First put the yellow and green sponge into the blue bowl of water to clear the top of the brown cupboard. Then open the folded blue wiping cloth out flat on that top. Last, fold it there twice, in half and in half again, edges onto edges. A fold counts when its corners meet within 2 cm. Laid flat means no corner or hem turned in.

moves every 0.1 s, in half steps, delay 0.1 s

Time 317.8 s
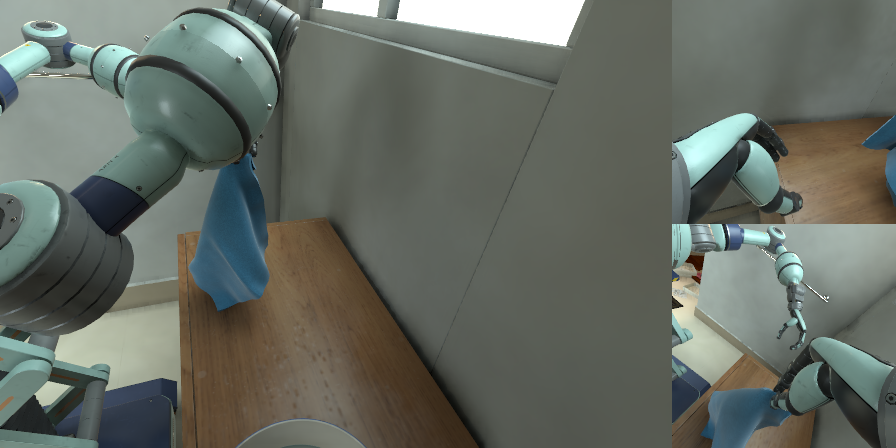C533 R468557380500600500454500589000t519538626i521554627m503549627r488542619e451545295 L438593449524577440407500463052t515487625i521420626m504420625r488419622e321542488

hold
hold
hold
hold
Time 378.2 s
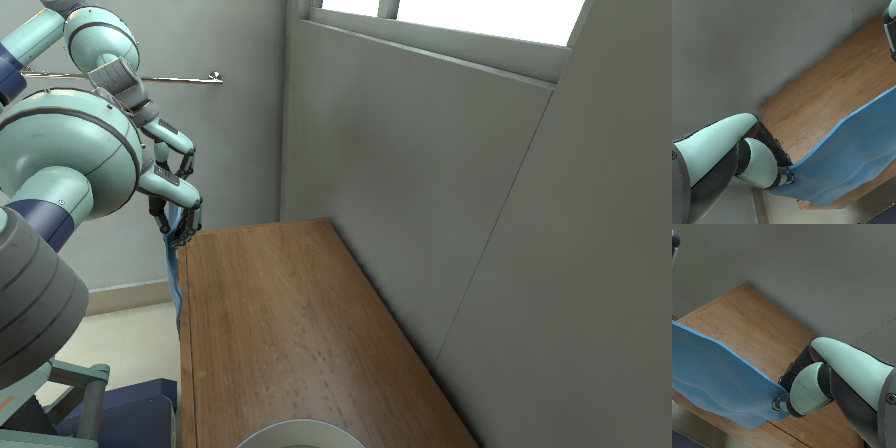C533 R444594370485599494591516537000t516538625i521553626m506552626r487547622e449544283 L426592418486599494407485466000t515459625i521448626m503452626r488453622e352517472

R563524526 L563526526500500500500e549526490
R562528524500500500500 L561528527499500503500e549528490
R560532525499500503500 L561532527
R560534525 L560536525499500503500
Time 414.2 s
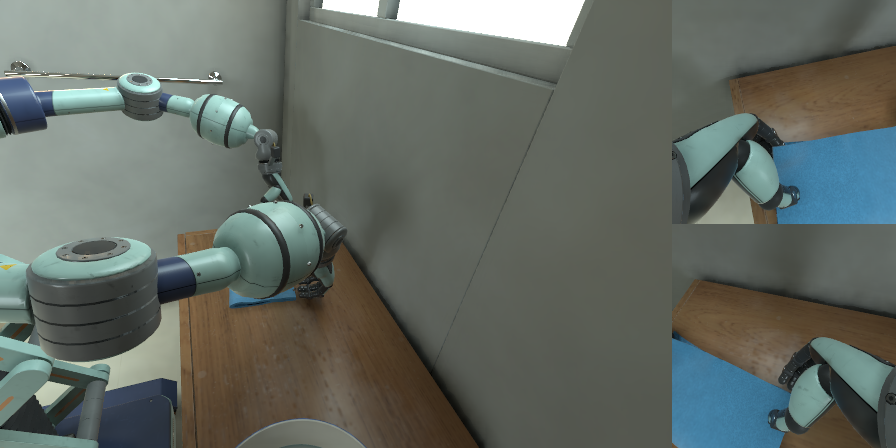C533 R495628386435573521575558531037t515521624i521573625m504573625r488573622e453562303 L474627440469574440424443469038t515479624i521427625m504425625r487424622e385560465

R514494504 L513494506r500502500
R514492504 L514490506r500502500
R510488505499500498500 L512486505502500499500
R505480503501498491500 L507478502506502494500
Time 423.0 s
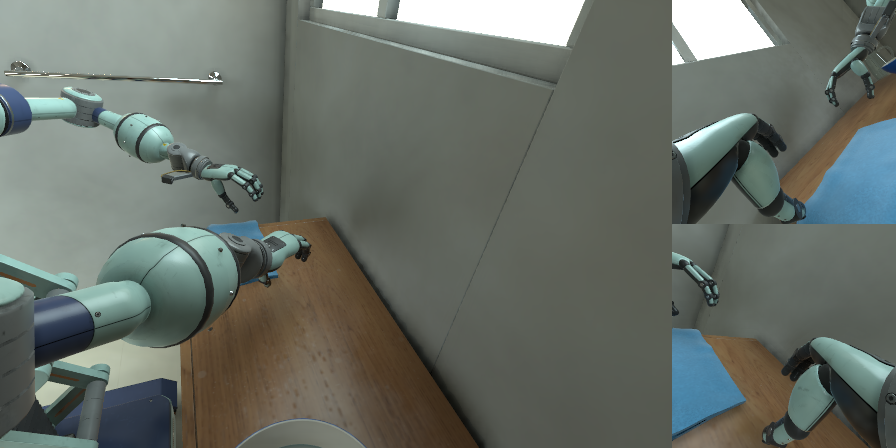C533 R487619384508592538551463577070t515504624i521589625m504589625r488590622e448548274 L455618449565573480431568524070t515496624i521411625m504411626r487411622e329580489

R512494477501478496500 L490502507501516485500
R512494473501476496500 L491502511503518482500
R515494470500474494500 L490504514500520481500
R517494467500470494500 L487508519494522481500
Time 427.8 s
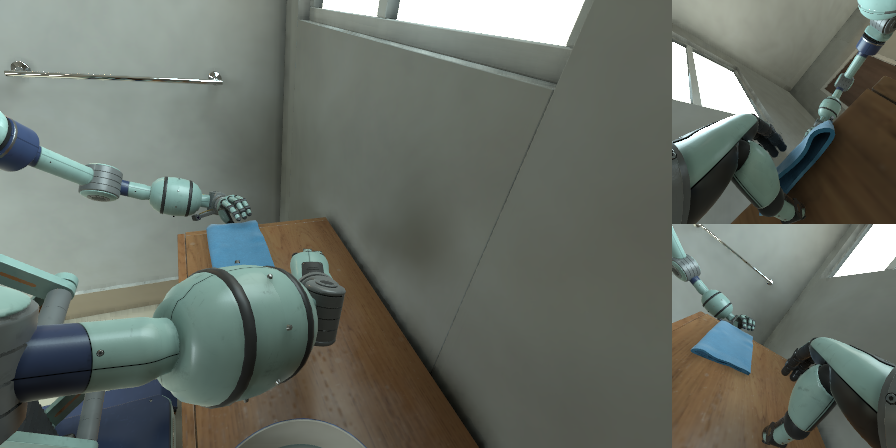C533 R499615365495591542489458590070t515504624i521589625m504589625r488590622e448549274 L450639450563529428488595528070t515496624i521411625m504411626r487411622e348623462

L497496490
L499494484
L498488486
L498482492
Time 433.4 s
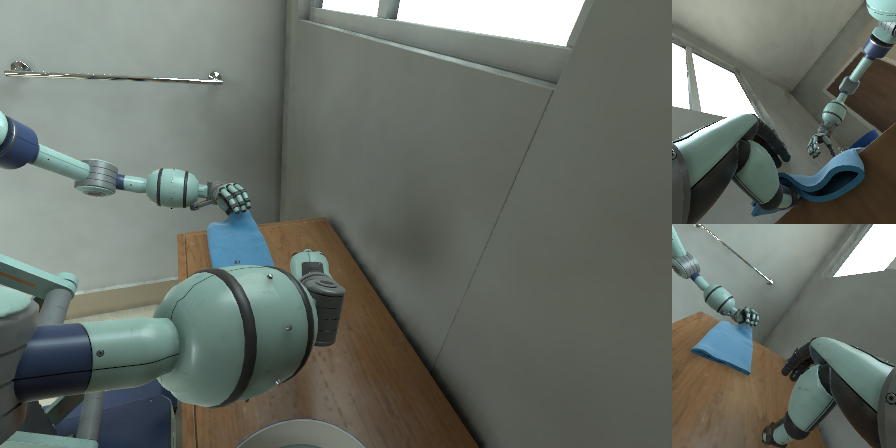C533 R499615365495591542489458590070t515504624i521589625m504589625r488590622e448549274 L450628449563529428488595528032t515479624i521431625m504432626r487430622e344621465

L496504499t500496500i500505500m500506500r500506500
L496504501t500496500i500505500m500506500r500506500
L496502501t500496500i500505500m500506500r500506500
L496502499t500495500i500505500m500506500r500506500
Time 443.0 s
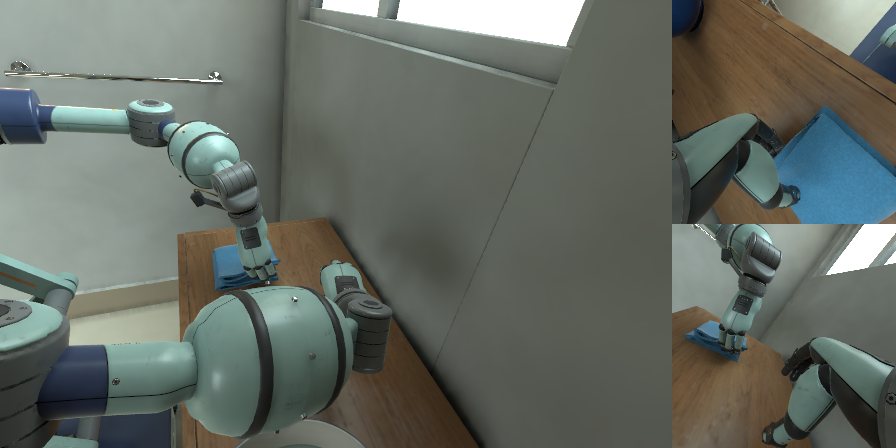C533 R512613355495591542489458590070t515504624i521589625m504589625r488590622e450556276 L474626398508578562469443576036t515479625i521428626m504428625r487427622e402568440

L501496489
L502496487
L502496487
L503496484
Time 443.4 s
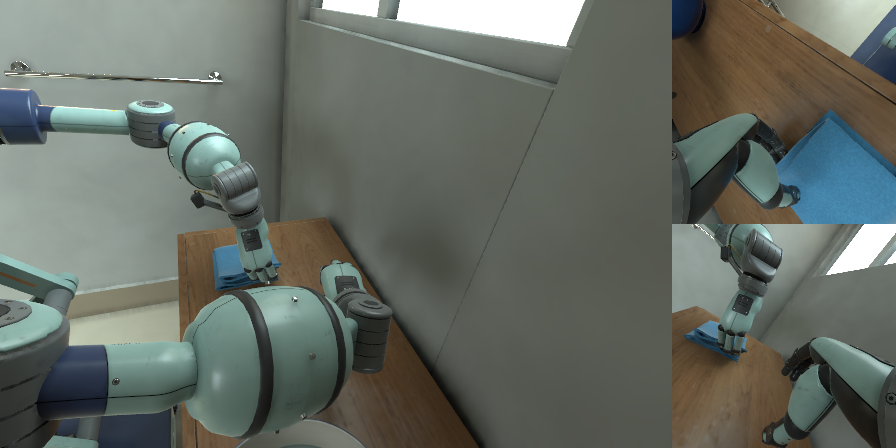C533 R512613355495591542489458590070t515504624i521589625m504589625r488590622e450556276 L475625395508578562469443576036t515479625i521428626m504428625r487427622e403567438

L503496482
L503496482
L505496482
L505496482
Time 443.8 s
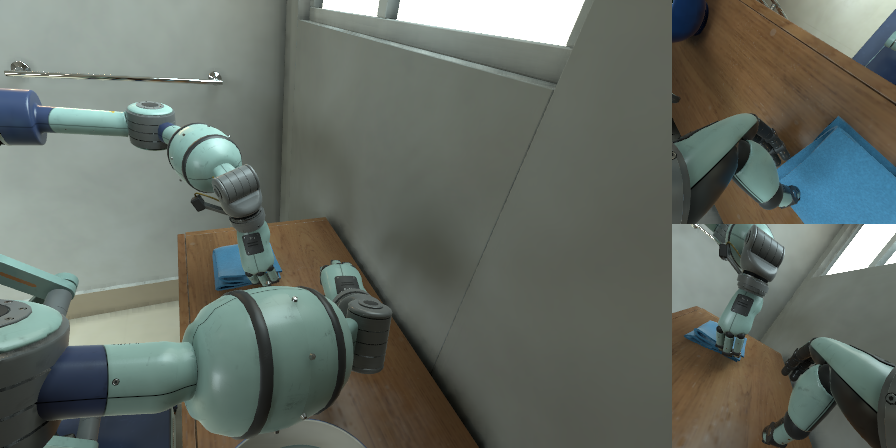C533 R512613355495591542489458590070t515504624i521589625m504589625r488590622e450556276 L476625392508578562469443576036t515479625i521428626m504428625r487427622e404567435

L503492482
L501486485
L501474489494500496500
L497460497486500494500
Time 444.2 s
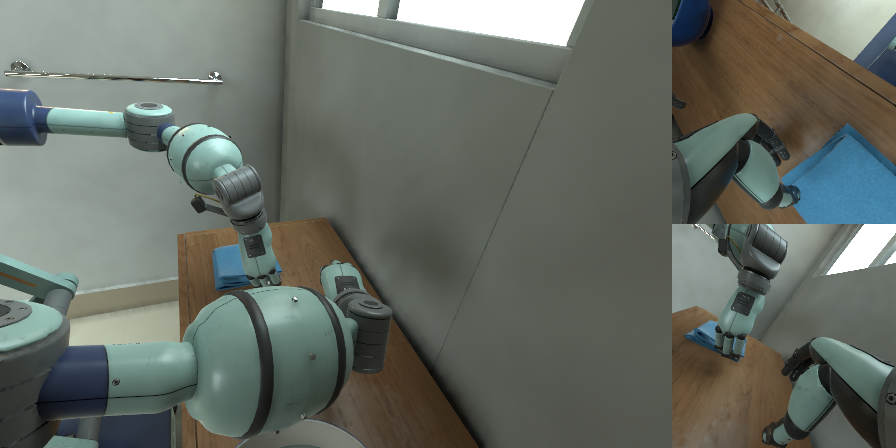C533 R512613355495591542489458590070t515504624i521589625m504589625r488590622e450556276 L477623388508578562469443576036t515479625i521428626m504428625r487427622e406567431

L492444507476498491500
L486434515471496488500
L476442531472488490500
L468454544472480492500
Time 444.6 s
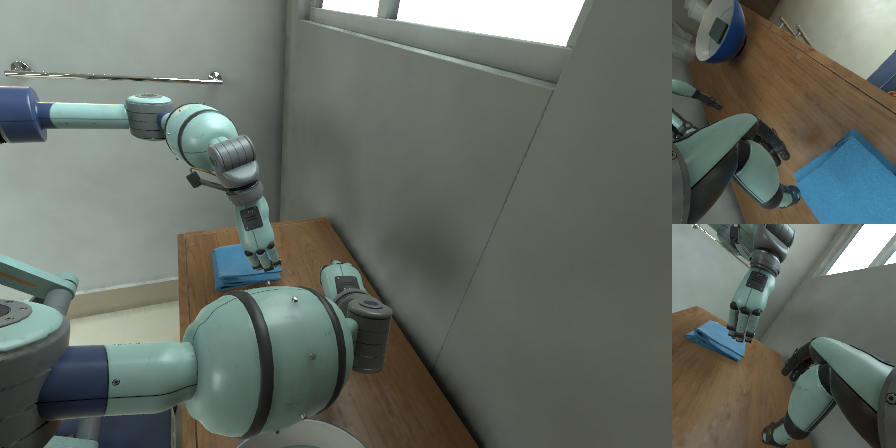C533 R512613355495591542489458590070t515504624i521589625m504589625r488590622e450556276 L476612390513587547464460584036t515479625i521428626m504428625r487427622e402564440

L464462551473478494500
L459462555473478494500
L458462558473476494500
L458462558473476494500e443512565
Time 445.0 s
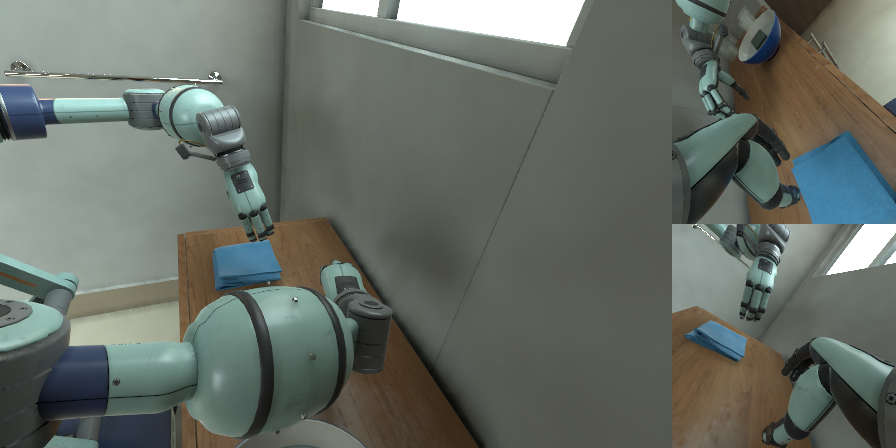C533 R512613355495591542489458590070t515504624i521589625m504589625r488590622e450556276 L469604401512594531449479583036t515479625i521428626m504428625r487427622e392565457

L461462557475478493500e441510559
L464466551477480495500e446508549
L471476539482486495500e462514531
L479482526487490498500e476512518
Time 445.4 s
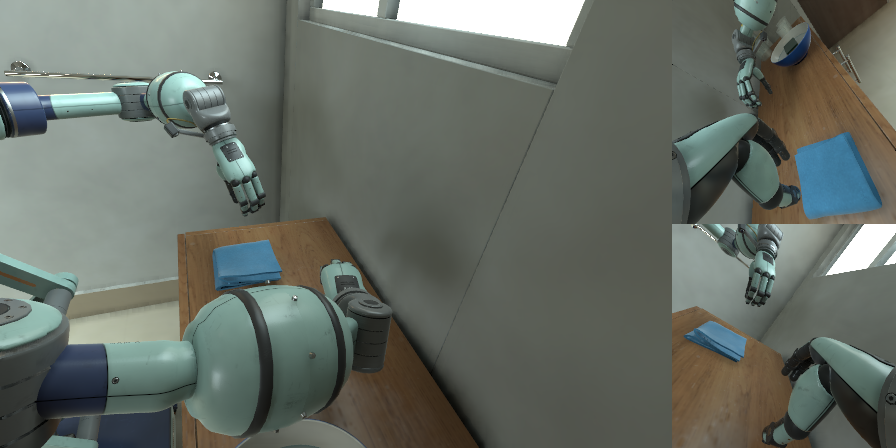C533 R512613355495591542489458590070t515504624i521589625m504589625r488590622e450556276 L461597412513598516435496576036t515479625i521428626m504428625r487427622e378566471

R496494499500500500500 L487488513493494498500e495504504
Le505506496
L497498499500500500500
hold
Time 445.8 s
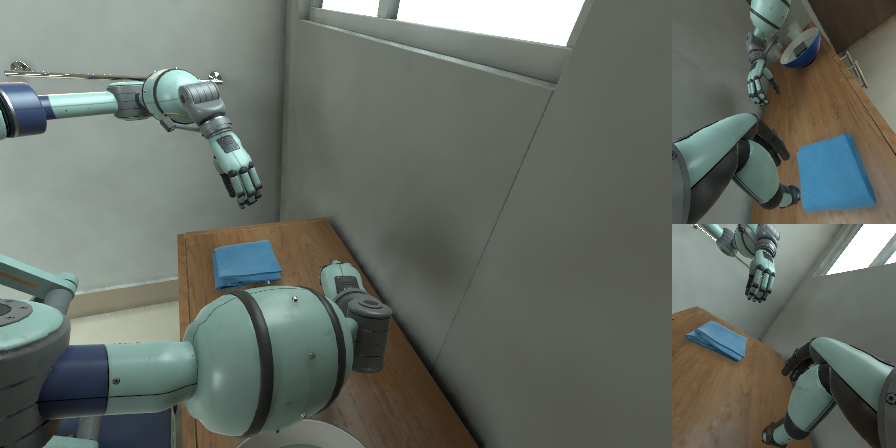C533 R512613355495591542489458590070t515504624i521589625m504589625r488590622e450556276 L460595414514598512433501574036t515479625i521428626m504428625r487427622e373567475

hold
hold
hold
hold
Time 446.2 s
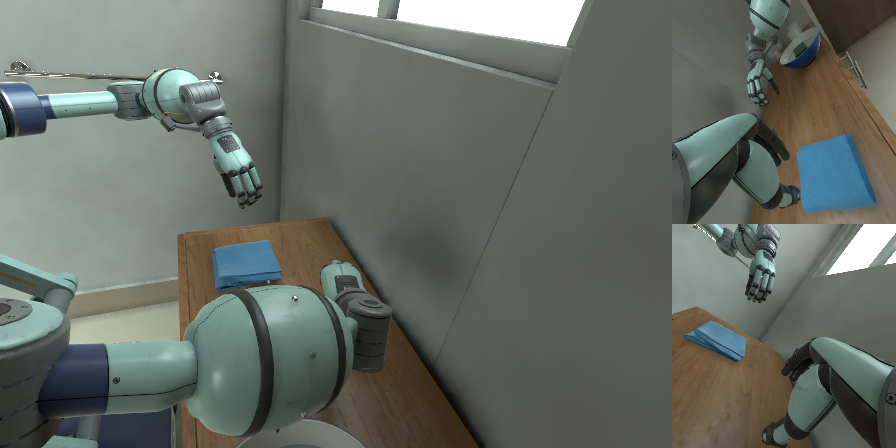C533 R512613355495591542489458590070t515504624i521589625m504589625r488590622e450556276 L460595414513598512433500574036t515479625i521428626m504428625r487427622e373566475

hold
hold
hold
hold
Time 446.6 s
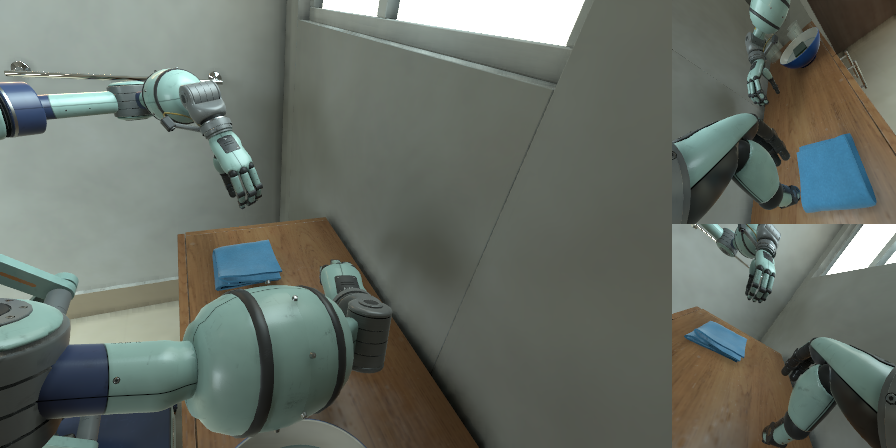C533 R512613355495591542489458590070t515504624i521589625m504589625r488590622e450556276 L460595414513598512433500574036t515479625i521428626m504428625r487427622e373566475

hold
hold
hold
hold
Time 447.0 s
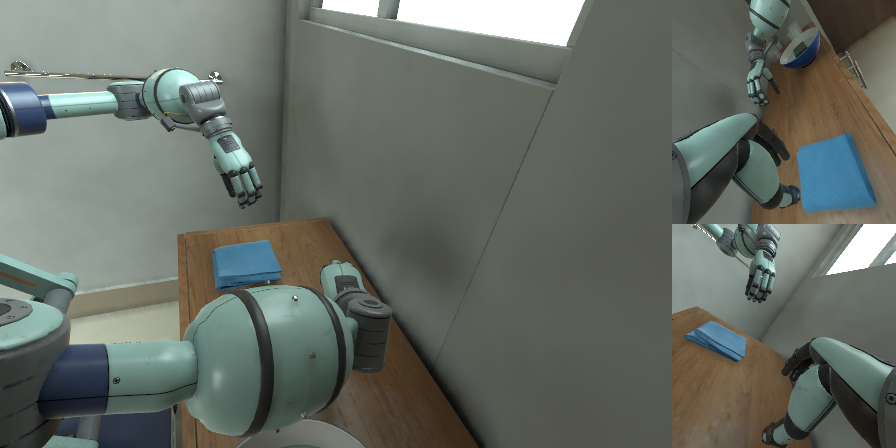C533 R512613355495591542489458590070t515504624i521589625m504589625r488590622e450556276 L460595414513598512433500574036t515479625i521428626m504428625r487427622e373566475

hold
hold
hold
hold
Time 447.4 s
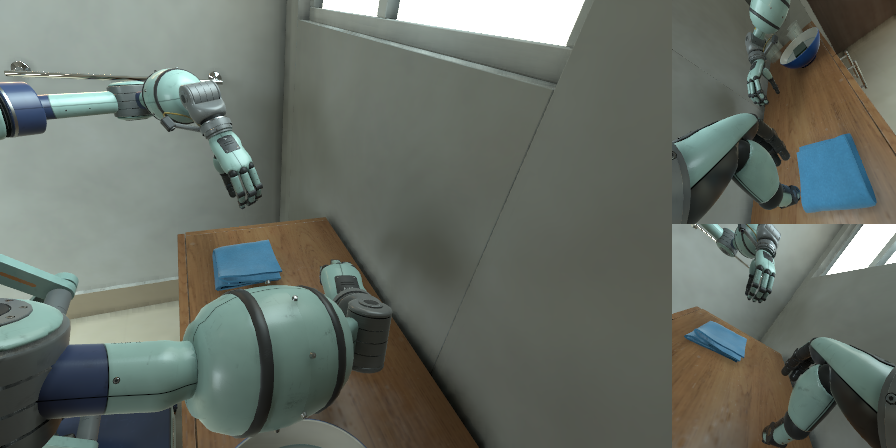C533 R512613355495591542489458590070t515504624i521589625m504589625r488590622e450556276 L460595414513598512433500574036t515479625i521428626m504428625r487427622e373566475

R488488495498502501500t500496500i500504500m500504500r500504500 L489494506500498500500t500502500i500497500m500497500r500497500
R480478492496506499500t500493500i500508500m500508500r500507500 L480488515497494499500t500506500i500494500m500494500r500494500
R470464486494508500500t500490500i500510500m500510500r500510500 L468482525497492499500t500509500i500491500m500491500r500491500e481512512
R463456484494510500500t500490499i500510500m500511500r500511500 L461482529497490499500t500511500i500490500m500489500r500489500e487552504
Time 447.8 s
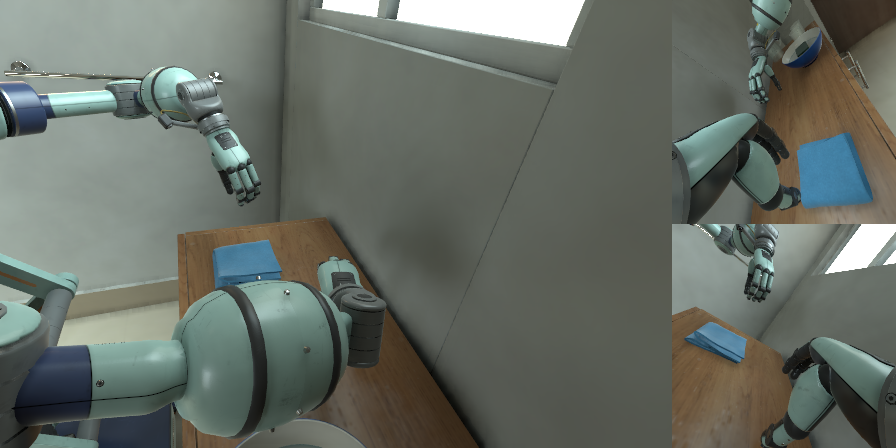C533 R510610354496591540491459591081t515499625i521595626m504595625r487595622e449553273 L457594416513598511431501572044t515482625i521423626m504423625r487423622e371566476

R463456484494510500500t500491498i500507499m500510500r500510500e487482473 L461482529497490499500t500511500i500489500m500489500r500489500e497596490
R466460486494510500500i500505499 L466484530497490499500t500512500i500489500m500489500r500489500e502606480
R467462483494510500500i500503499 L467484529497490499500t500512500i500489500m500489500r500489500e505590475
R463454483494510500500e485482480 L460480534497490499500t500512500i500489500m500489500r500489500e505582471
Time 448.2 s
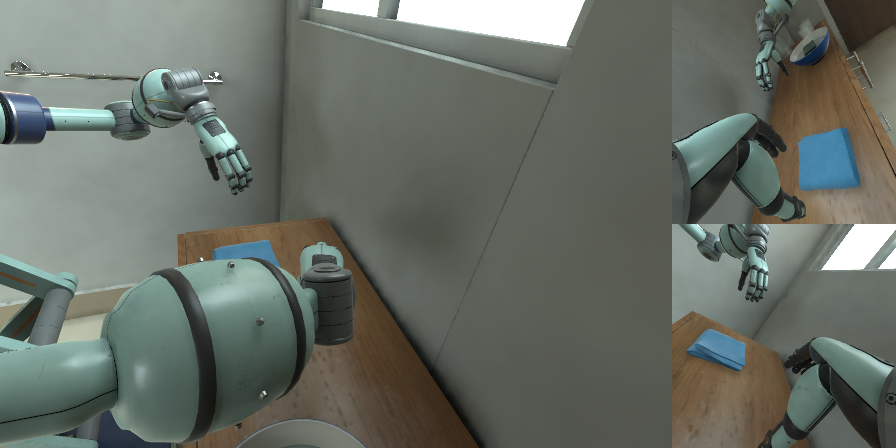C533 R503602352499593536498464593096t515489623i521605624m504606626r487607622e444546263 L450590423514599510426504567072t515497625i521410626m504410626r487409622e367581477

R454446481492512501500e481482475 L452476541497488499500t500511499i500490499m500489499r500490500e503576470
R452444480492512501500e481484475 L448476542497486499500t500509498i500492499m500490500r500492500e503566470
R454444481492512501500e483486478 L452476541497486499500i500494499m500493500r500493500e503552472
R461452483492512501500e487492485 L459478534496488499500e505538477
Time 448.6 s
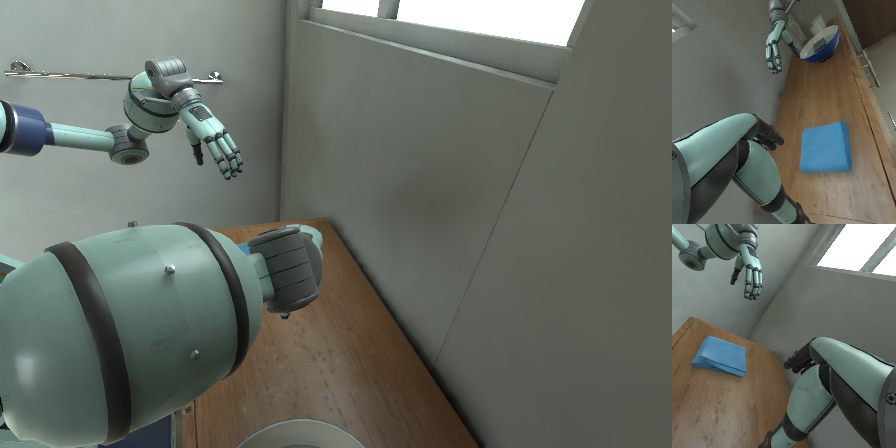C533 R495591348502595531506469595096t515488623i521603625m504606625r487607622e437540253 L440586432515599508420507560096t515510624i521396625m504396625r487396622e366596472

R466458486492510501500e491492492 L466482530497490499500e507528481
R473468488494508502500 L473486521498492501500t500501500e508518485
R480476492 L480488515e509510489
R487488494498502501500 L487494506500498500500
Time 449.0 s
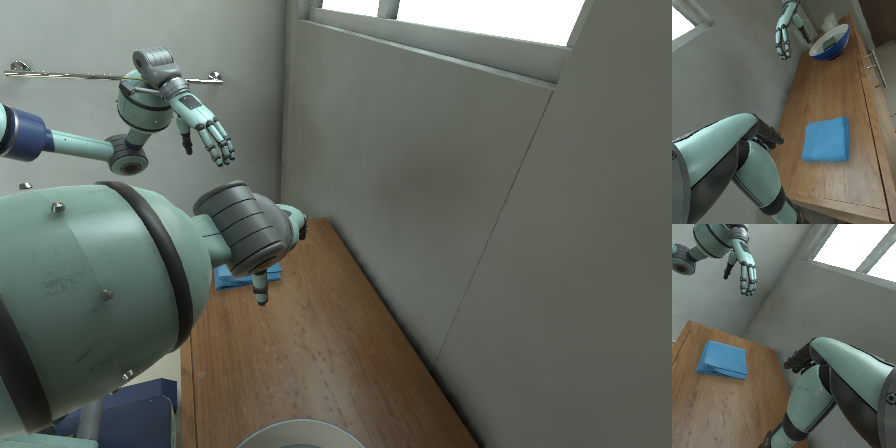C533 R489583345503596526513474596096t515488623i521603625m504606625r487607622e431538247 L434583438515599507416509554096t515512623i521396625m504394626r487393622e365603469

hold
hold
hold
hold
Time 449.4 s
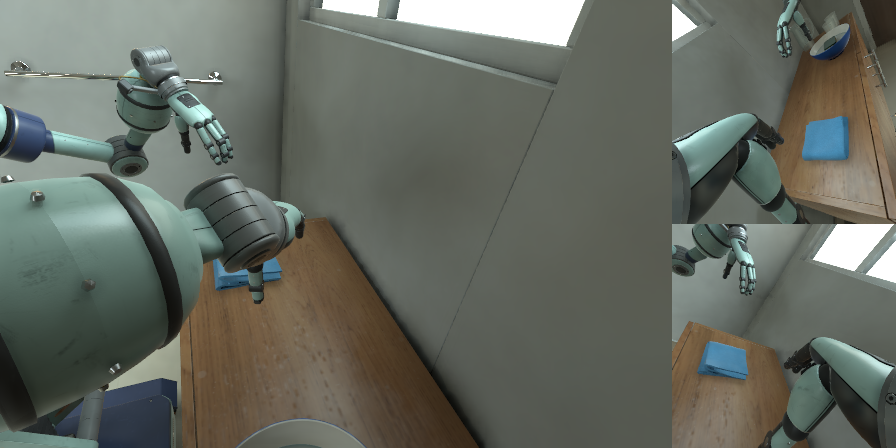C533 R488583344503597525513474596096t515488623i521603625m504606625r487607622e430537246 L433583439515599507416509554096t515512623i521396625m504394626r487393622e365603469

hold
hold
hold
hold
